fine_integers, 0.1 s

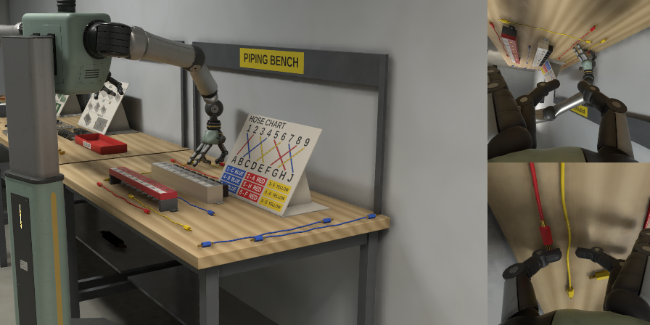R 635 -145 8, -3 1 -100, -96 27 3, 19, tips 0 -19 129, 23 102 130, 0 17 130, -23 102 130. L 434 223 296, 13 -78 -61, 99 16 0, 28, tips 0 24 145, 23 -101 130, 0 -22 147, -23 -101 130. Base. Camera -1370 -2075 608, 74 65 -21, 66 -75 0
63501,-14497,816,18904,-24837,-355,1920,0,-1946,12896,2303,10178,12996,0,1744,13029,-2303,10178,12996,43356,22272,29587,15163,17858,-7400,2785,0,2353,14455,2303,-10143,13030,0,-2202,14654,-2303,-10143,13029,0,0,0

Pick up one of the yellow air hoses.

63441,-14466,-115,18930,-24832,-321,1526,0,-1643,12894,2303,10338,12878,0,1443,13027,-2303,10338,12878,43351,22366,29573,15159,17855,-7406,2856,0,2420,14463,2303,-10311,12868,0,-2238,14674,-2303,-10312,12868,-4,-7,-2
